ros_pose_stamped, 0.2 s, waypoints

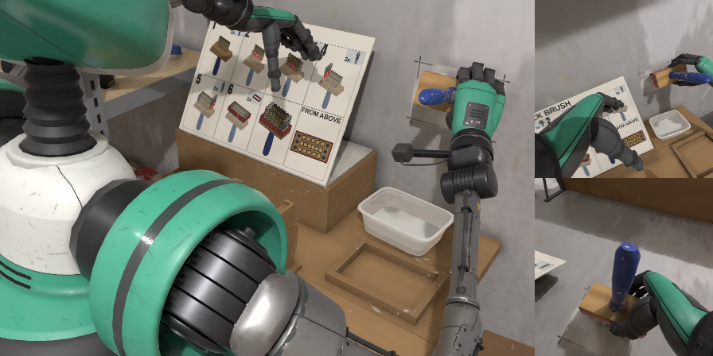R 684 -203 316, 85 46 -27, 31 0 95, 54, tips 15 9 125, 20 78 125, 5 78 125, -12 78 121, -28 79 110. L 528 35 357, 18 -35 -92, -98 1 -20, 96, tips 15 12 123, 21 -104 125, 4 -106 126, -12 -107 122, -28 -105 102. Base. Camera -203 -494 692, 66 54 -53, 63 -78 -1
right_pose: {position: {x: 0.6842, y: -0.2026, z: 0.3157}, orientation: {x: 0.458, y: 0.652, z: 0.540, w: 0.270}}
right_gripper: {position: 0.0542}
right_thumb: {thumb_x: 0.0151, thumb_y: 0.0086, thumb_z: 0.1245}
right_index: {index_x: 0.0202, index_y: 0.0776, index_z: 0.1252}
right_middle: {middle_x: 0.0048, middle_y: 0.0781, middle_z: 0.1247}
right_ring: {ring_x: -0.0122, ring_y: 0.0781, ring_z: 0.1210}
right_little: {little_x: -0.0277, little_y: 0.0790, little_z: 0.1096}
left_pose: {position: {x: 0.5284, y: 0.0349, z: 0.3573}, orientation: {x: 0.674, y: -0.710, z: 0.195, w: 0.057}}
left_gripper: {position: 0.0960}
left_thumb: {thumb_x: 0.0149, thumb_y: 0.0124, thumb_z: 0.1229}
left_index: {index_x: 0.0212, index_y: -0.1040, index_z: 0.1248}
left_middle: {middle_x: 0.0037, middle_y: -0.1062, middle_z: 0.1256}
left_ring: {ring_x: -0.0125, ring_y: -0.1067, ring_z: 0.1216}
left_little: {little_x: -0.0278, little_y: -0.1046, little_z: 0.1021}
base: {forward: 0.0000, left: 0.0000, turn_left: 0.000}

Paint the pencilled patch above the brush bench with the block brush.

right_pose: {position: {x: 0.6858, y: -0.2030, z: 0.2973}, orientation: {x: 0.459, y: 0.652, z: 0.539, w: 0.271}}
right_gripper: {position: 0.0396}
right_thumb: {thumb_x: 0.0147, thumb_y: 0.0385, thumb_z: 0.1196}
right_index: {index_x: 0.0206, index_y: 0.0628, index_z: 0.1224}
right_middle: {middle_x: 0.0052, middle_y: 0.0724, middle_z: 0.1235}
right_ring: {ring_x: -0.0127, ring_y: 0.0744, ring_z: 0.1202}
right_little: {little_x: -0.0278, little_y: 0.0788, little_z: 0.1097}
left_pose: {position: {x: 0.5290, y: 0.0348, z: 0.3570}, orientation: {x: 0.674, y: -0.710, z: 0.194, w: 0.058}}
left_thumb: {thumb_x: 0.0150, thumb_y: 0.0122, thumb_z: 0.1224}
left_index: {index_x: 0.0215, index_y: -0.1056, index_z: 0.1243}
left_middle: {middle_x: 0.0037, middle_y: -0.1059, middle_z: 0.1256}
left_ring: {ring_x: -0.0126, ring_y: -0.1064, ring_z: 0.1217}
left_little: {little_x: -0.0281, little_y: -0.1043, little_z: 0.1022}
base: {forward: -0.0001, left: 0.0000, turn_left: 0.000}
